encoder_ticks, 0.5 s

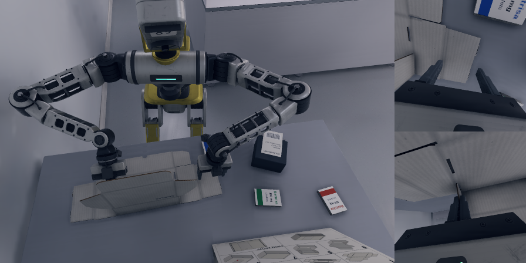R joints 91 59 -107 129 -148 61 -100, 476 -179 48, 72 13 -69, -18 98 0, 2. L joints 107 47 -113 116 97 -73 76, 396 168 45, 1 -6 -100, -18 98 -6, 80. Torso joints 290. Base. Camera 787 101 887, -57 2 -82, 1 100 1
3078,2714,831,3518,369,2738,907,2,3270,2580,764,3363,3154,1220,2909,80,290,0,0,2048

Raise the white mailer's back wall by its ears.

3196,2630,829,3374,741,2768,715,0,3273,2580,765,3364,3156,1216,2910,80,288,0,0,2048
